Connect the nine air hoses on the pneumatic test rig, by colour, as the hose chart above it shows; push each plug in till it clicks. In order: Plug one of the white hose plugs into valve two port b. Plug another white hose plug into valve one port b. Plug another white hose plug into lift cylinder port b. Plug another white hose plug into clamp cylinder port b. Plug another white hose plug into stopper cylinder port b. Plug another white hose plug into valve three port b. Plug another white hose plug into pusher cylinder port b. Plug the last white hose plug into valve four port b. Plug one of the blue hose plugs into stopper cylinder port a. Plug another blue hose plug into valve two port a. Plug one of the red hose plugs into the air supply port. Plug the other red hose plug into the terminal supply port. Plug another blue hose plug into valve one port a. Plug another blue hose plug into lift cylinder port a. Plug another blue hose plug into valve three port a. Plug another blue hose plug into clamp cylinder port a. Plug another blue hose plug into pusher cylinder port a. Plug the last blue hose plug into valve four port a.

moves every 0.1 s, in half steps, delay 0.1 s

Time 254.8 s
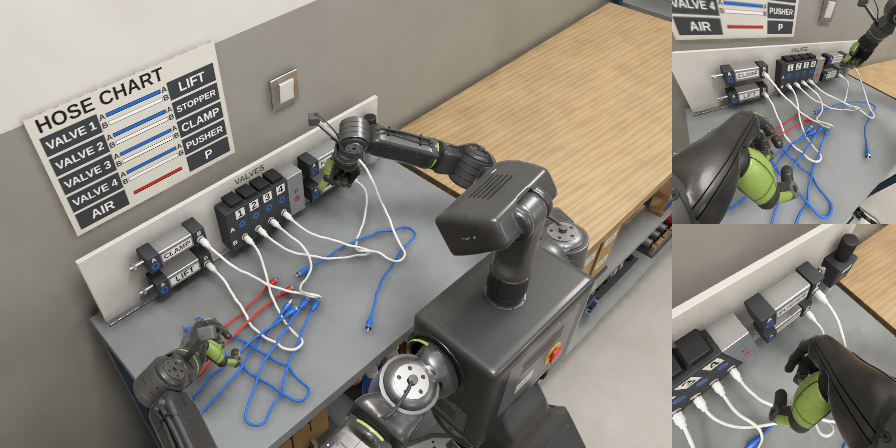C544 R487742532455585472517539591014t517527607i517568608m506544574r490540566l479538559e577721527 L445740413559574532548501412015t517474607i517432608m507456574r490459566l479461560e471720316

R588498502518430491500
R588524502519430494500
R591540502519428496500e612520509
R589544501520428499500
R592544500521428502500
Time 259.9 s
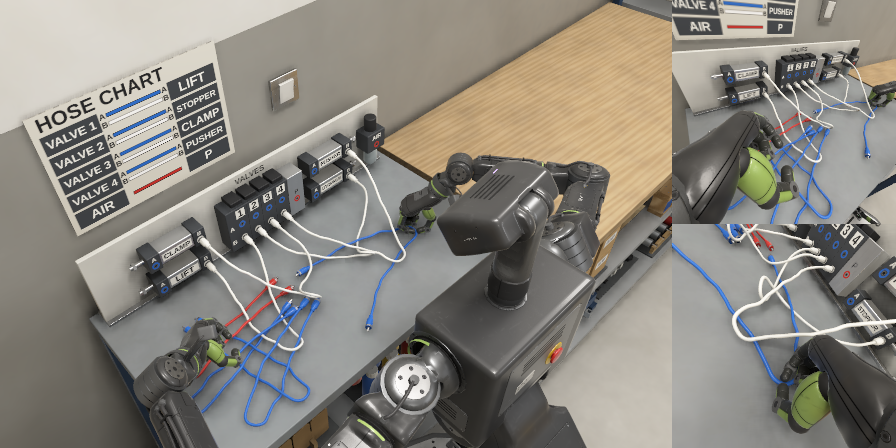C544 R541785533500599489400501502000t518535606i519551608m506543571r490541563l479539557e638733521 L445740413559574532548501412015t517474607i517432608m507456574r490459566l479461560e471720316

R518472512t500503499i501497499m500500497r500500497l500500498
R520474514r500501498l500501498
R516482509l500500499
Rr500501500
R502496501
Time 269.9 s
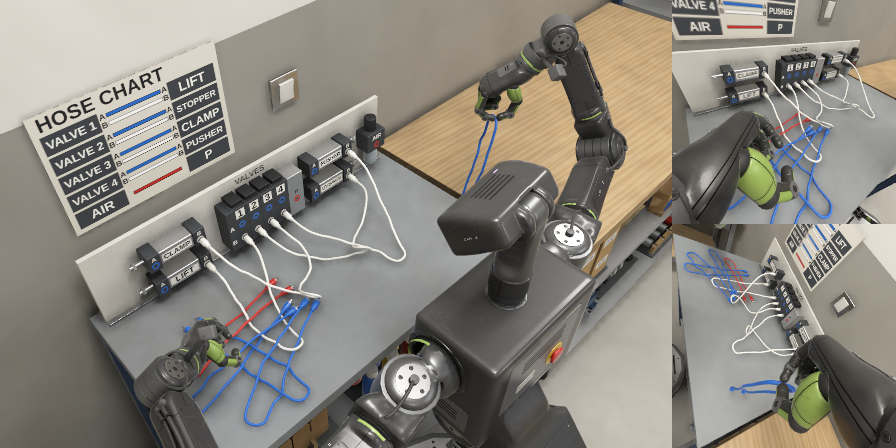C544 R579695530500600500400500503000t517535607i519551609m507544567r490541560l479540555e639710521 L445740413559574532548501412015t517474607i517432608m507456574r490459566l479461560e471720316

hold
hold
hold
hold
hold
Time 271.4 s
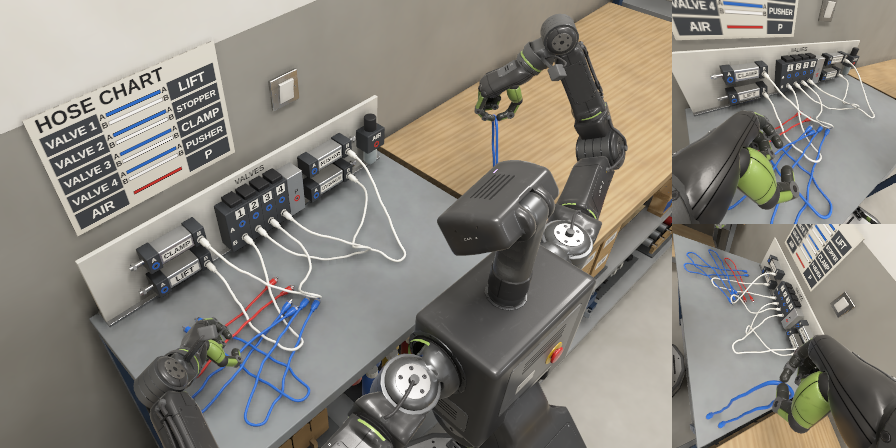C544 R579695530500600500400500503000t517535607i519551609m507544567r490541560l479540555e639710521 L445740413559574532548501412015t517474607i517432608m507456574r490459566l479461560e471720316

hold
hold
hold
hold
hold
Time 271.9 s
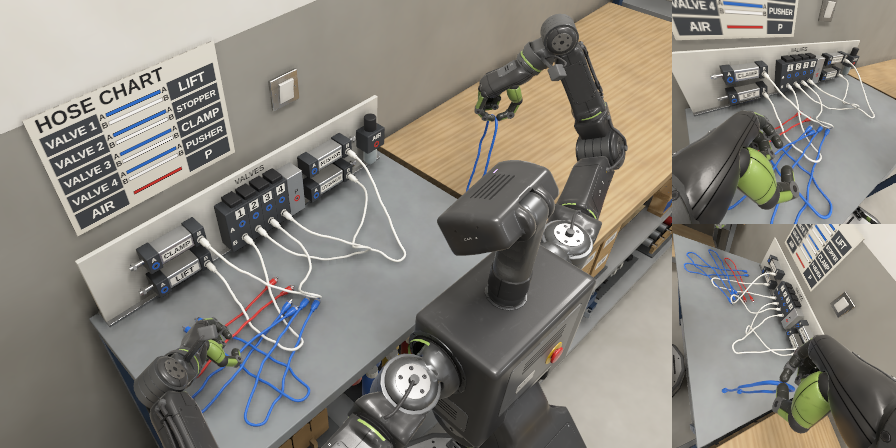C544 R579695530500600500400500503000t517535607i519551609m507544567r490541560l479540555e639710521 L445740413559574532548501412015t517474607i517432608m507456574r490459566l479461560e471720316

hold
hold
hold
hold
hold
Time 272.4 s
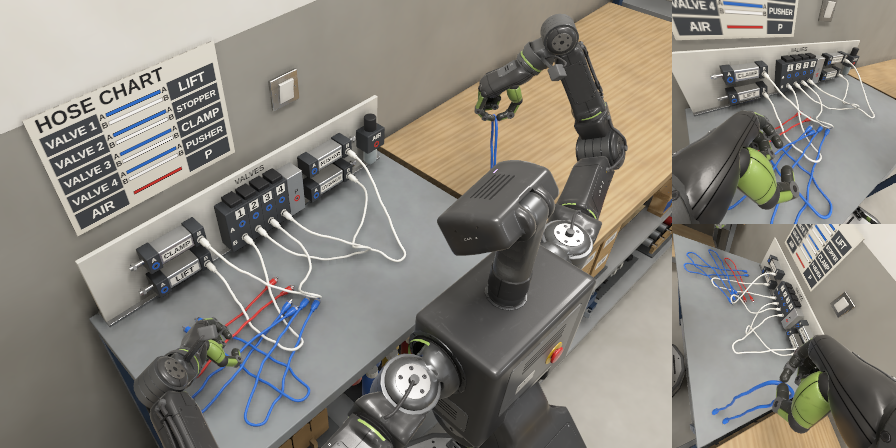C544 R579695530500600500400500503000t517535607i519551609m507544567r490541560l479540555e639710521 L445740413559574532548501412015t517474607i517432608m507456574r490459566l479461560e471720316

hold
hold
hold
hold
hold
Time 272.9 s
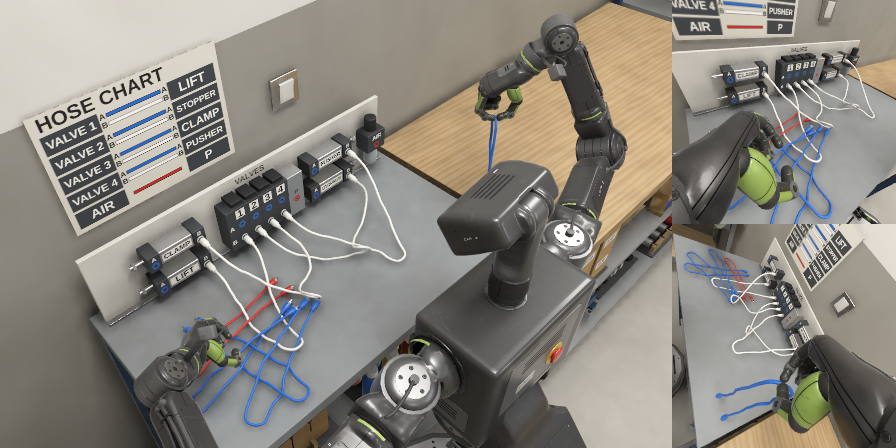C544 R579695530500600500400500503000t517535607i519551609m507544567r490541560l479540555e639710521 L445740413559574532548501412015t517474607i517432608m507456574r490459566l479461560e471720316

hold
hold
hold
hold
hold
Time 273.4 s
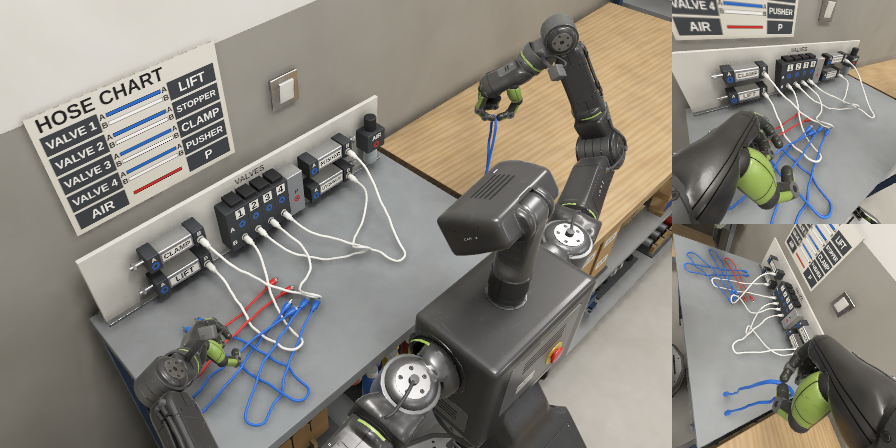C544 R579695530500600500400500503000t517535607i519551609m507544567r490541560l479540555e639710521 L445740413559574532548501412015t517474607i517432608m507456574r490459566l479461560e471720316

hold
hold
hold
hold
hold
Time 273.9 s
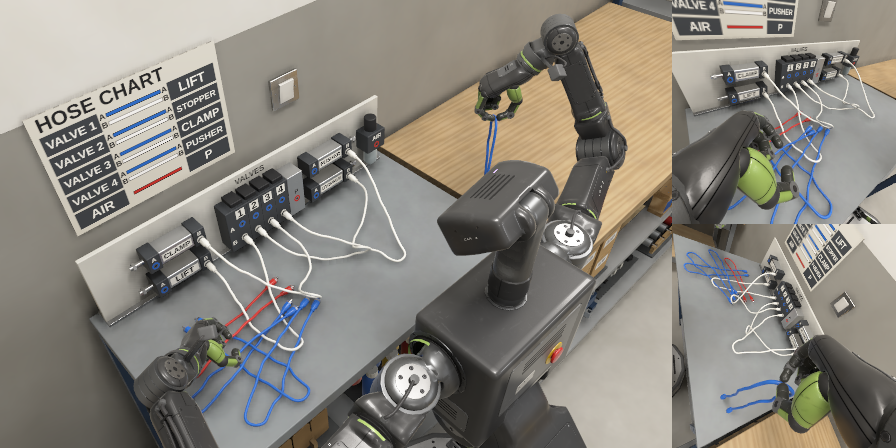C544 R579695530500600500400500503000t517535607i519551609m507544567r490541560l479540555e639710521 L445740413559574532548501412015t517474607i517432608m507456574r490459566l479461560e471720316

hold
hold
hold
hold
hold
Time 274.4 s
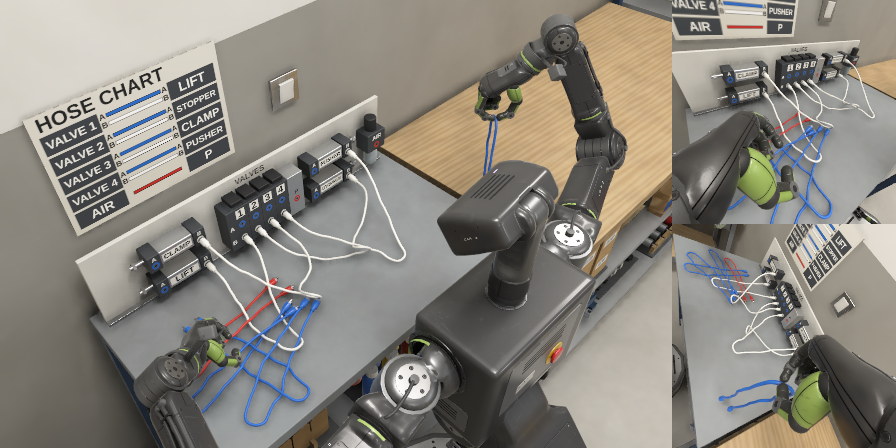C544 R579695530500600500400500503000t517535607i519551609m507544567r490541560l479540555e639710521 L445740413559574532548501412015t517474607i517432608m507456574r490459566l479461560e471720316

hold
hold
hold
hold
hold
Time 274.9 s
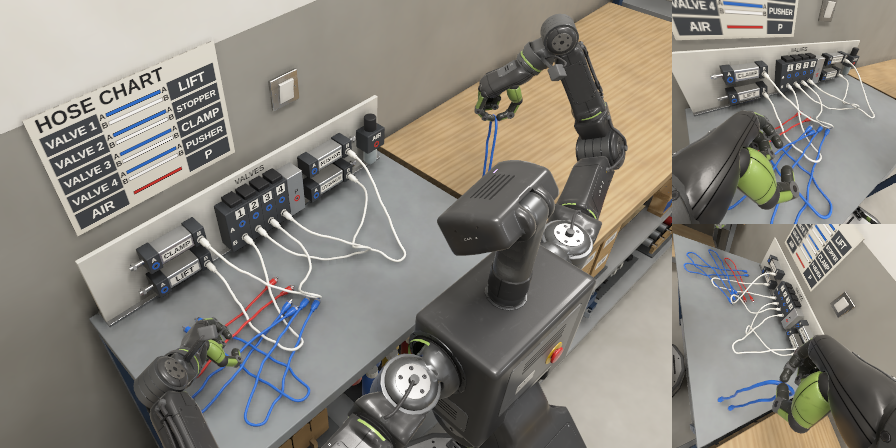C544 R579695530500600500400500503000t517535607i519551609m507544567r490541560l479540555e639710521 L445740413559574532548501412015t517474607i517432608m507456574r490459566l479461560e471720316

hold
hold
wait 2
R498498496500498500500
R493498493e504498498
R482500483502494501500e501492498
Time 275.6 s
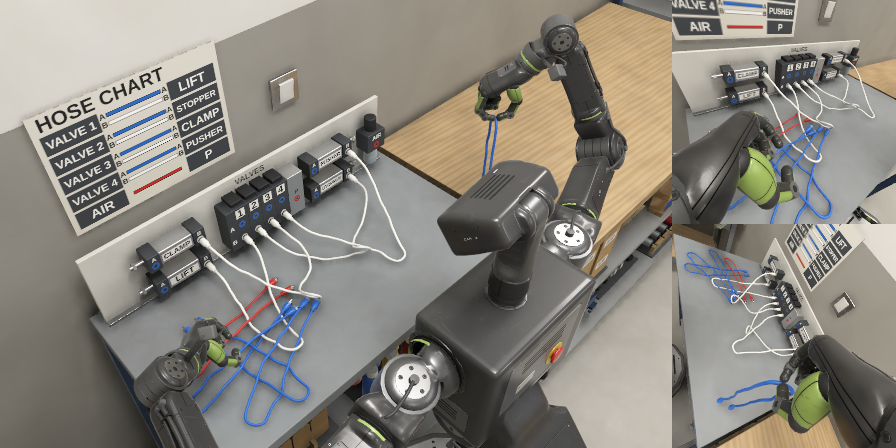C544 R579695529500600500400500502000t517535607i519551609m507544567r490541560l479540555e639710521 L445740413559574532548501412015t517474607i517432608m507456574r490459566l479461560e471720316

R473500476502492501500e493494503
R459500465502488501500
R447500454502484501500
R437500447502480501500
R431498441502478501500
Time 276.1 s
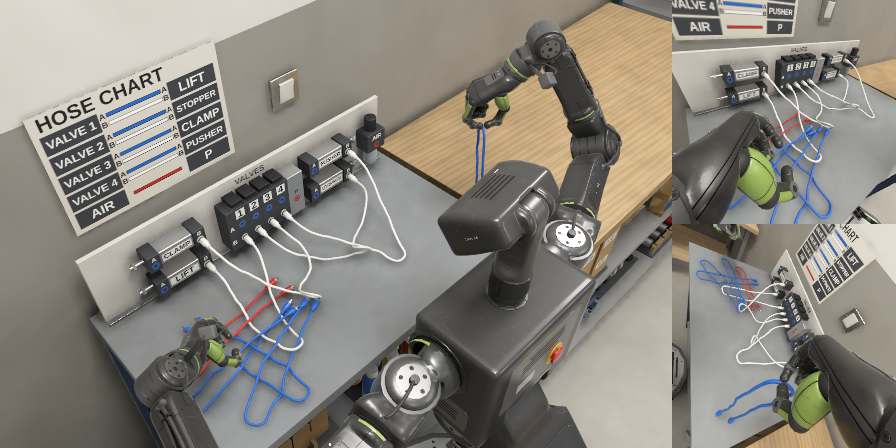C544 R568695520500600502400500491000t517535607i519551609m507544567r490541560l479540555e632708524 L445740413559574532548501412015t517474607i517432608m507456574r490459566l479461560e471720316

R428500436502478501500
R426502435502478501500
R426502435503478502500
R427502433503476502500e432482511
R430502435502476501500
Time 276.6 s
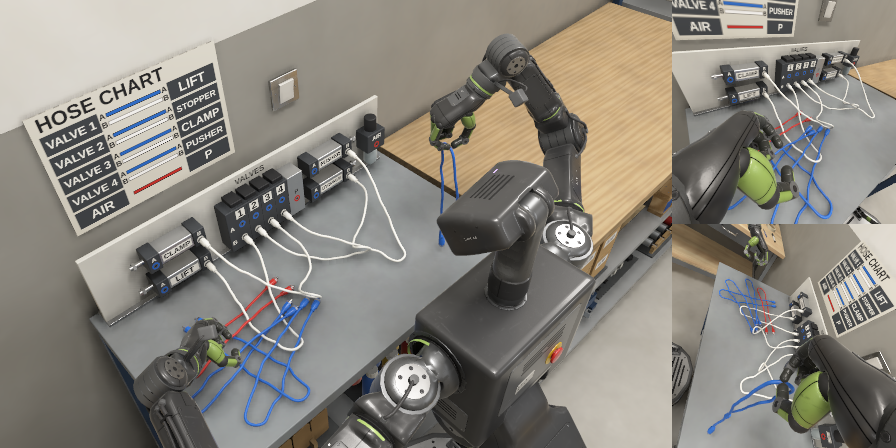C544 R548696502498600504405500470000t517535607i519551609m507544567r490541560l479540555e613704529 L445740413559574532548501412015t517474607i517432608m507456574r490459566l479461560e471720316

R430500435499478502500
R430500435499478502500
R430500435501476503500
R432500434501476503500
R433500435500478500500
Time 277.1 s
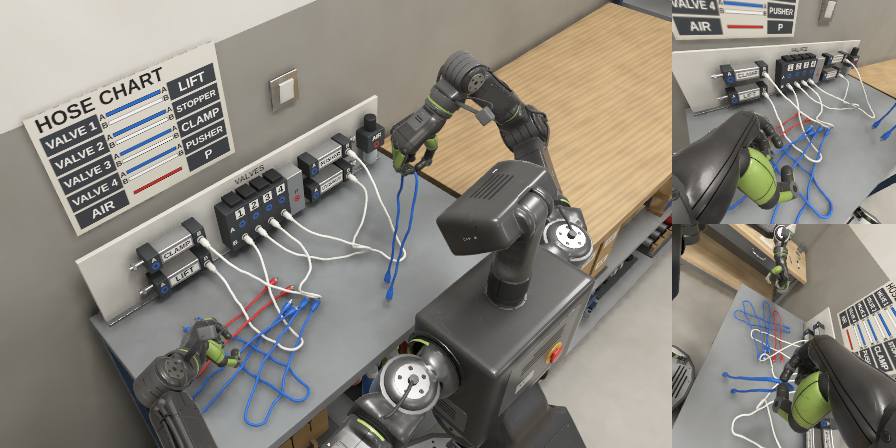C544 R528696484497600504414500449000t517535607i519551609m507544567r490541560l479540555e590699528 L445740413559574532548501412015t517474607i517432608m507456574r490459566l479461560e471720316

R435500436500478500500
R433500435499478502500
R433502435499478502500
R433504435497480501500e426486464
R437508440498482499500
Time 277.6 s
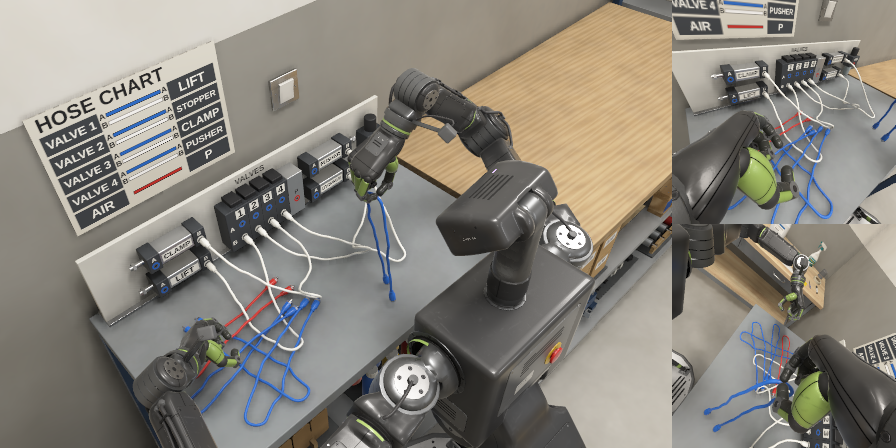C544 R508697466497600503426500432000t517535607i519551609m507544567r490541560l479540555e567696520 L445740413559574532548501412015t517474607i517432608m507456574r490459566l479461560e471720316

R445512445497484498500i501496497
R464514461497490498500
R482516480495492497500
R507516505495494497500
R525516520495498497500
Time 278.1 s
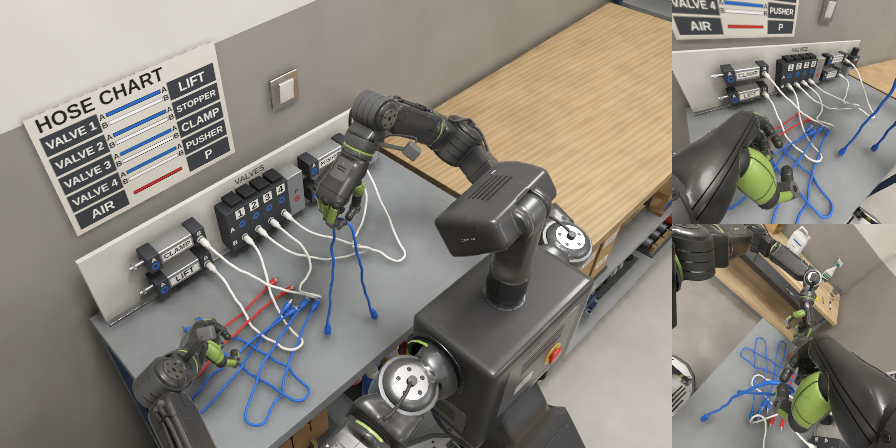C544 R497701455500600500435500424000t518535607i519551608m507544568r490541560l479540555e558698515 L445740413559574532548501412015t517474607i517432608m507456574r490459566l479461560e471720316

R525510517
hold
hold
hold
hold
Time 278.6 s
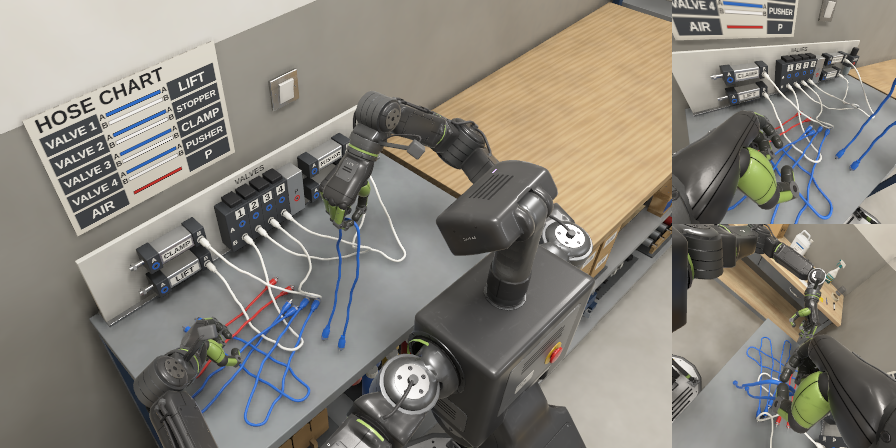C544 R501703457502600498435500424000t517535607i519551608m507544568r490541560l479540555e560700517 L445740413559574532548501412015t517474607i517432608m507456574r490459566l479461560e471720316

hold
R506498502
R506496502
hold
hold
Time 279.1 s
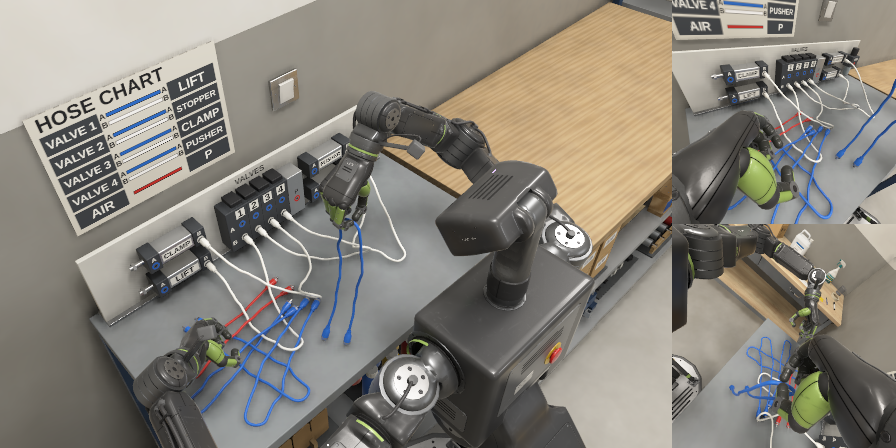C544 R501703458502600498435500424000t517535607i519551608m507544568r490541560l479540555e560700517 L445740413559574532548501412015t517474607i517432608m507456574r490459566l479461560e471720316

hold
R529510525498498499500
R557522548497498498500
R571528563
R570530565498500499500e572538537
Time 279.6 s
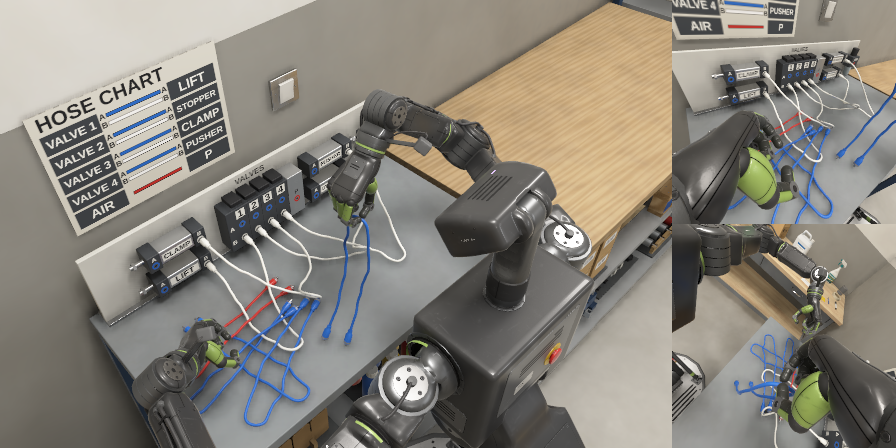C544 R508707464502600497436499423000t518535607i519551608m507544568r490541560l479540555e569706523 L445740413559574532548501412015t517474607i517432608m507456574r490459566l479461560e471720316

R566536562e573536531
R566540560i501495497e577538526
R565544557t500505498m500500499r499500499l500500499
R564546556t500504498
R562552555i500496497
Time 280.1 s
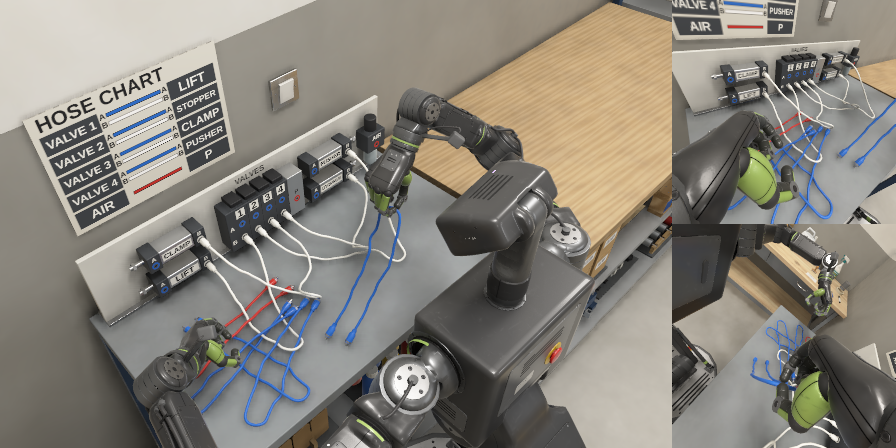C544 R526718481503600496435499424000t518535607i520551608m507544567r490541560l478540554e592718530 L445740413559574532548501412015t517474607i517432608m507456574r490459566l479461560e471720316

R559558552i500497498
R555564547m500500501l501500501
R550566544r500500501
R545572543i501496498
R542576541
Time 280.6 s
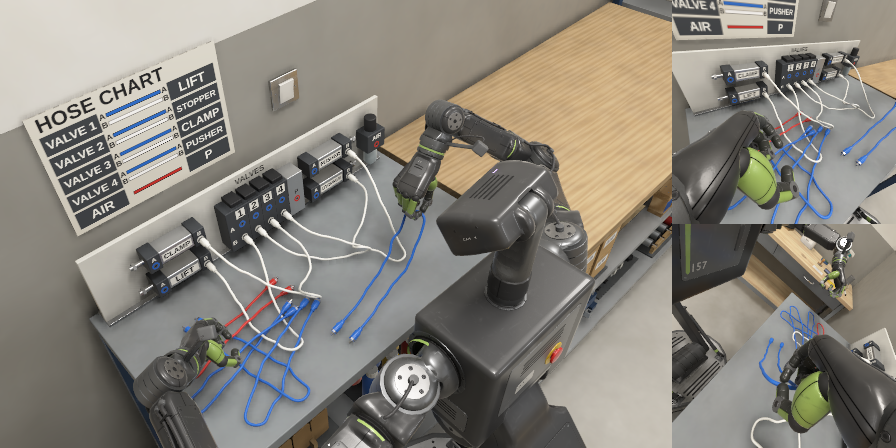C544 R540735495503600496436499424000t517535607i519551608m507544567r490541560l479540554e615730529 L445740413559574532548501412015t517474607i517432608m507456574r490459566l479461560e471720316

R540580537
R538584533e567516476
R533584530e560512476
R529584525e552508477
R524584521e541508479
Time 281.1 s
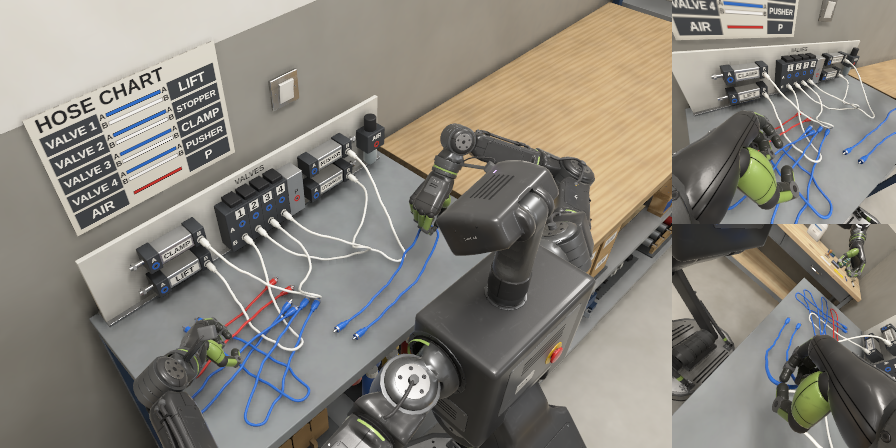C544 R550758504503600496436499423000t518535607i520551608m507544568r490541560l479540555e632735523 L445740413559574532548501412015t517474607i517432608m507456574r490459566l479461560e471720316

R519580518e529510483
R514574515e519512486
R510566510e514508490
R507554507e510508492
R507544505
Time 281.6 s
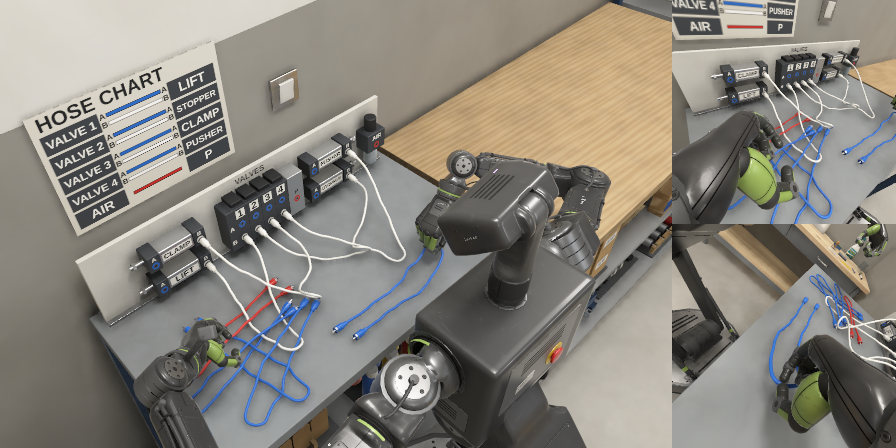C544 R554779509503600496436499423000t518535607i520551608m507544568r490541560l479540555e638738519 L445740413559574532548501412015t517474607i517432608m507456574r490459566l479461560e471720316

R505532503
R503522502
R503514499
R501506498t500504498
R500502500
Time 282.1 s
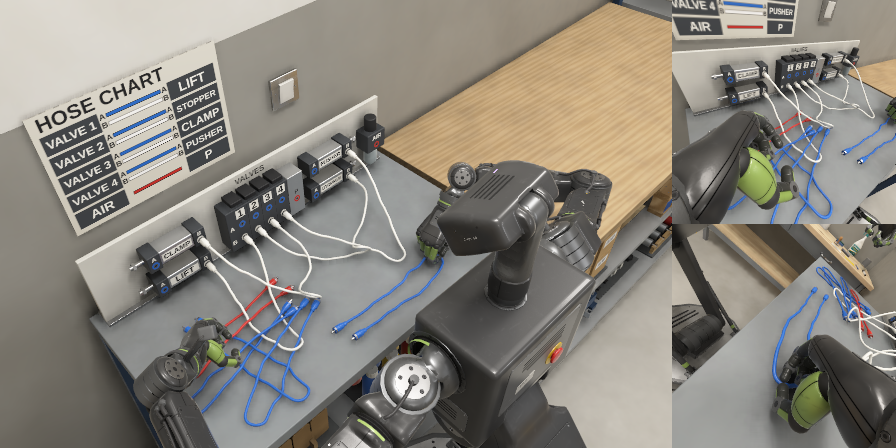C544 R554786509503600496436499424000t518535607i520550608m507544568r490541560l479540555e639739518 L445740413559574532548501412015t517474607i517432608m507456574r490459566l479461560e471720316

hold
hold
R502498501
hold
hold
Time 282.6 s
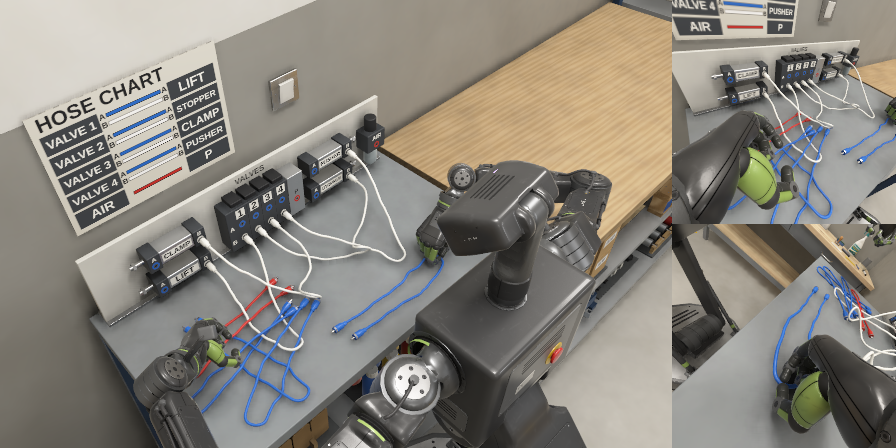C544 R554786509503600496436499424000t518535607i520550608m507544568r490541560l479540555e639739518 L445740413559574532548501412015t517474607i517432608m507456574r490459566l479461560e471720316

R500500500
hold
hold
hold
Rt500502499i500499499m500500501
Rt499494501i498510500m500499503r500500502l500500502
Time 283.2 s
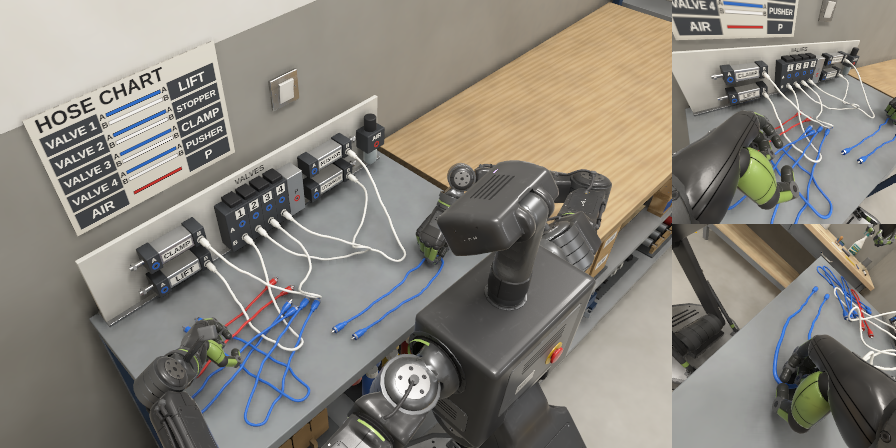C544 R554786509503600496436499424000t518535607i520550608m507544568r490541560l479540555e639739518 L445740413559574532548501412015t517474607i517432608m507456574r490459566l479461560e471720316

Rt499486500i497522500m499500505r500498503l500499504
Rt497485500m500500502r500498504
Rt499489500i498517499m500500502
R500498500t499494499i499508499m500500503r500500502l500500501
hold
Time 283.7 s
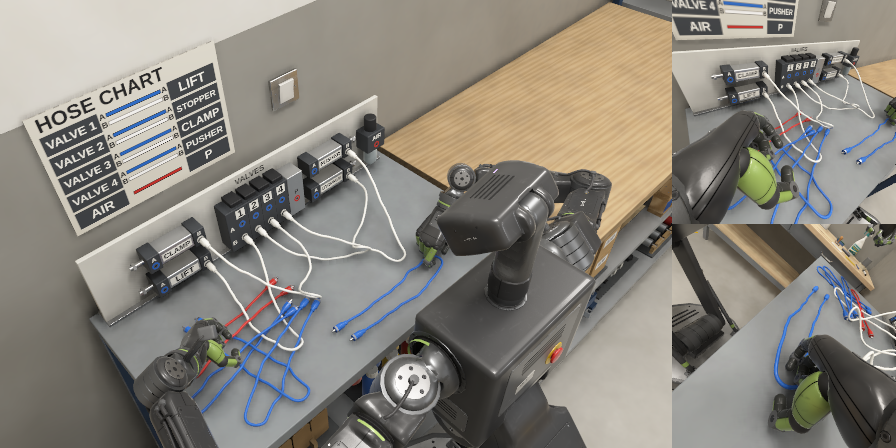C544 R554786509503600496436499424024t515519607i516574608m507544572r490539565l478539559e639739519 L445740413559574532548501412015t517474607i517432608m507456574r490459566l479461560e471720316

Rr500501501l501500501
Rt501500500r500501501
hold
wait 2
R502494501
R502484501
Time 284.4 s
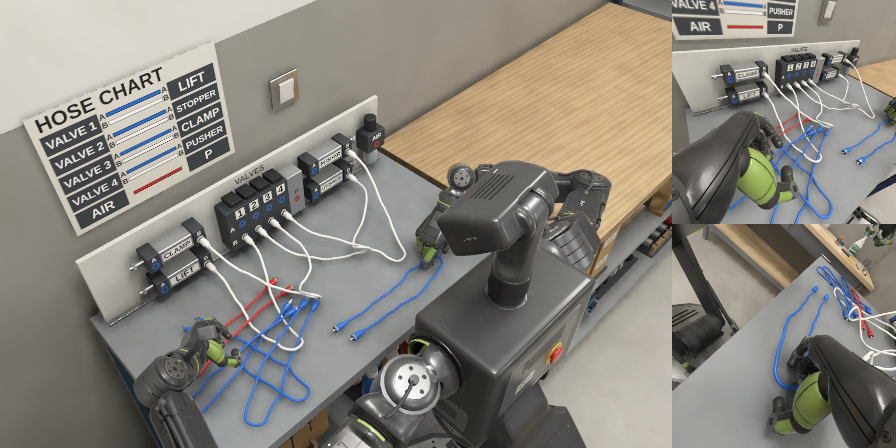C544 R554786509503600496436499424027t516518607i516576607m506544575r490540566l479539560e638739519 L445740413559574532548501412015t517474607i517432608m507456574r490459566l479461560e471720316

R502466501t500505500i500495501
R501448498
R501434498
R503424499i501495500
R503430499t500501500
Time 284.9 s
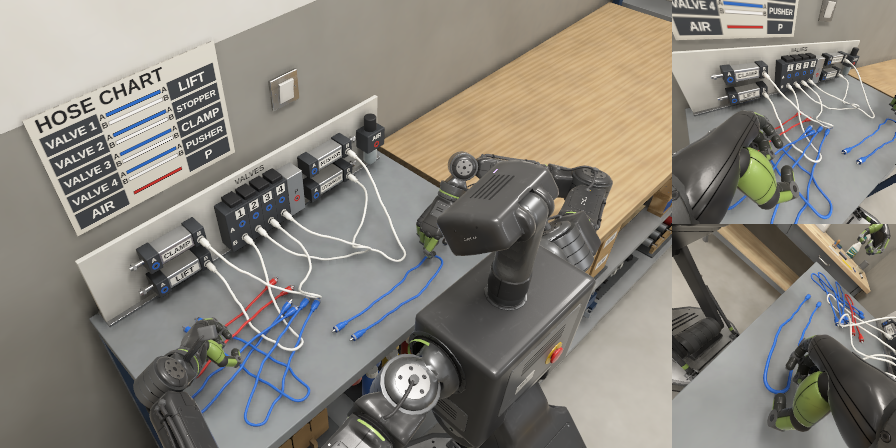C544 R554773509503600497436499423020t517522607i517571608m506544575r490540566l479539560e638735520 L445740413559574532548501412015t517474607i517432608m507456574r490459566l479461560e471720316

R500448500t500498500i500499499
R500468500t500502499i500495498m500500499r500500499l500500499
Rt501504500i500499500m500500499r501500500l500499500
R502498501t500503499i500496499r500500499l500500499
Rt501502500i500501501m500500501r500500501l500500501
